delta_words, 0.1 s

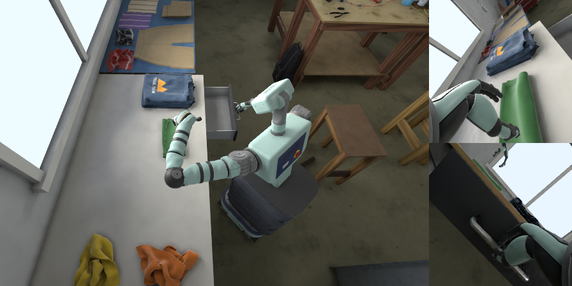R 257 1232 1055, -41 91 -3, -91 -41 -6, 0, tips 13 36 103, 18 47 104, 5 48 104. L -133 995 719, 1 100 -1, 64 -1 -77, 60, tips 13 -3 104, 18 -75 106, 3 -76 105. Base. Camera 1932, 5 85 53, 100 -6 0

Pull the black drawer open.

R right 7 up 4 near 1 tipaway 0t505528483i499480489m500491495 L right 1 up 1 near 1 tipaway 0 close 1t500500500i500500500m500500500 B500500500
